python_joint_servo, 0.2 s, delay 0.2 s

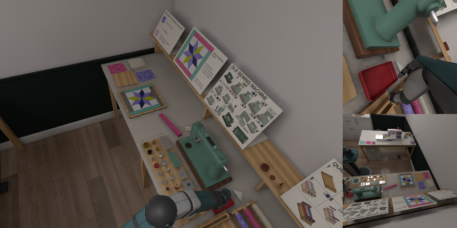R joints 87 37 101 3 -25, 96 -618 86, -25 -10 -96, 39 -92 -1, 29, tips 15 16 124, 15 77 126, 7 43 74. Torso joints 558. Base. Camera -117 -123 1247, 57 -33 -75, -43 -90 7
arm.servo_j([1.513, 0.646, 1.760, 0.050, -0.432])
arm.gripper.move(0.029)
arm.move_thumb(0.015, 0.016, 0.124)
arm.move_index(0.015, 0.077, 0.126)
arm.move_middle(0.007, 0.043, 0.074)
torso.move(0.558)
base.move(0.000, 0.000, 0.000)

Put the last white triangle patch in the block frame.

arm.servo_j([1.509, 0.876, 1.395, 0.175, -0.438])
arm.gripper.move(0.030)
